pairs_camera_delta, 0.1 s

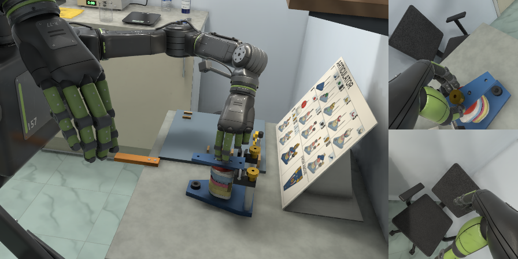R -146 -3 524, -7 87 49, 73 38 -57, 96, tips 15 -12 123, 21 106 124, 4 106 125, -13 107 122, -28 104 102. L 73 52 961, -6 87 49, 28 -46 84, 30, tips 16 -24 124, 24 -69 125, 6 -69 126, -10 -42 57, -22 -41 51. Base. Camera 645, 7 -87 -49

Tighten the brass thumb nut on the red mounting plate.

R: position x=+0 y=-1 z=+1 rotation rx=-0.1 ry=+0.0 rz=+0.0 | L: position x=+0 y=+0 z=+1 rotation rx=+1.3 ry=-19.6 rz=-10.7 grip=+1 thumb thumb_x=-1 thumb_y=+0 thumb_z=+0 index index_x=+0 index_y=+0 index_z=+0 middle middle_x=+0 middle_y=-1 middle_z=+0 ring ring_x=+0 ring_y=+2 ring_z=+5 little little_x=+1 little_y=+1 little_z=+3 | base forward=+0 left=+0 turn_left=+0.0
